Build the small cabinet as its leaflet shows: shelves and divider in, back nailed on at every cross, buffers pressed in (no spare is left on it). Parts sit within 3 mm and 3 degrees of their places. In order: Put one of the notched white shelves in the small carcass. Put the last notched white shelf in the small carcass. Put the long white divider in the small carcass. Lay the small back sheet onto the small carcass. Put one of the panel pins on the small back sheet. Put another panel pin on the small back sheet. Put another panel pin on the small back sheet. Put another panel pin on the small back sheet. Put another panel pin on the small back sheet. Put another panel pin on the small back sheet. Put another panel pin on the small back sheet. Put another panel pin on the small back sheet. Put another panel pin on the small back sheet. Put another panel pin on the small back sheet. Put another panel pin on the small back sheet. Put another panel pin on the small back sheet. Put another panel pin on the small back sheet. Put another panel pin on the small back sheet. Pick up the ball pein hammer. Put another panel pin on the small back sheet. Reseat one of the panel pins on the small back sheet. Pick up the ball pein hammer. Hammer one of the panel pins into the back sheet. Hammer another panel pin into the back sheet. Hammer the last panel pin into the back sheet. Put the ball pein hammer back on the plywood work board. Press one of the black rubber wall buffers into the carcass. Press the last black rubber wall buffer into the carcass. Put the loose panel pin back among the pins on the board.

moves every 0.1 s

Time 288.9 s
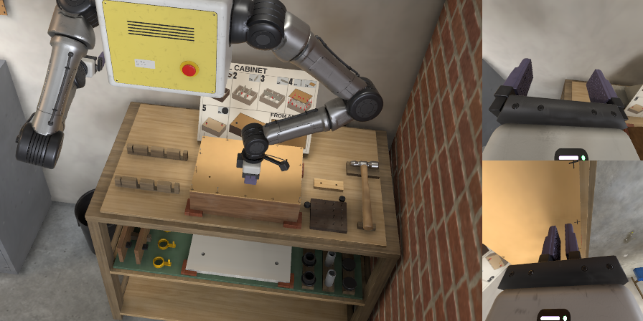C547 R525813523501600500489500401012e598733536 L386758606507522597599508491094e385738480

R551500507
R551500507500500500504
R551500507
R551500507
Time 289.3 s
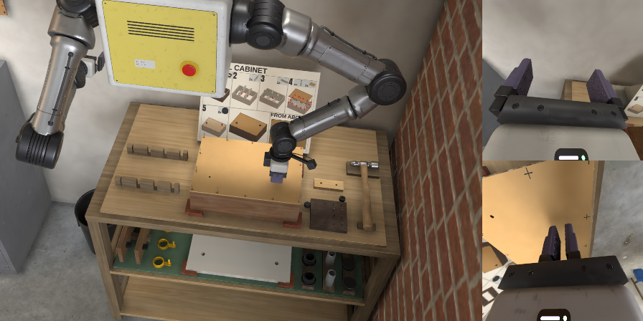C547 R545813526501600500489500401012e609715533 L386758606507522597599508491094e385738480

R552500507
R551500507
R551500507500500500497
R550501507
